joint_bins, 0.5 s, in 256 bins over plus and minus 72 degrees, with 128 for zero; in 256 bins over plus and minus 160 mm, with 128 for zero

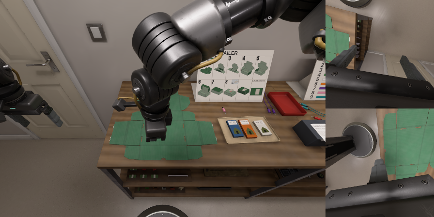R joints 122 -3 -101 121 -59 19 -61, 347 31 251, 0 7 -100, 99 14 1, 0. L joints -35 128 26 122 -61 18 147, 415 429 229, 0 0 -100, 0 100 0, 110. Torso joints 800. Base. Head 0 49. Camera 128 1 633, 66 0 -75, 0 -100 0

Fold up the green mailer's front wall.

117 133 123 131 126 116 208 1 128 128 128 128 128 128 128 255 128 128 128 128 128 128
